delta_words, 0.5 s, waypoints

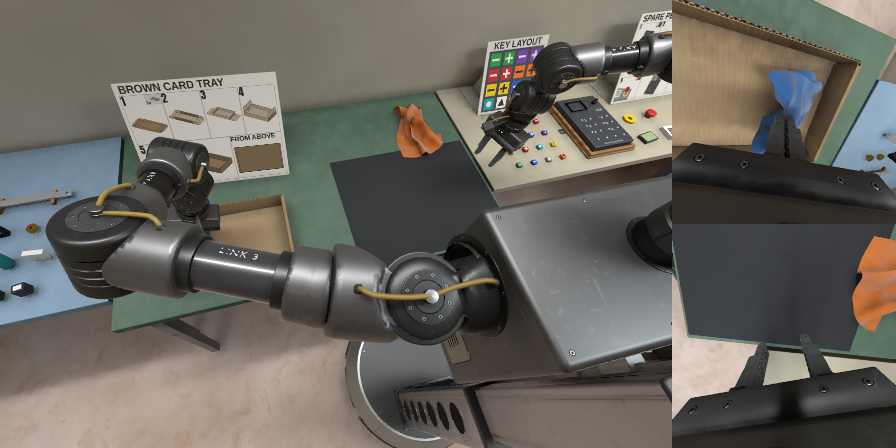R 477 704 628, -8 100 -2, -57 -3 82, 45. L -325 739 356, -26 96 -7, -94 -27 -23, 3. Base. Camera 1606, 4 88 48, 100 -4 0

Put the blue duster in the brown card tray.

R right 0 tipaway 0 L right 35 down 50 away 9 tipnear 2 tipleft 7 open 1 B500500500
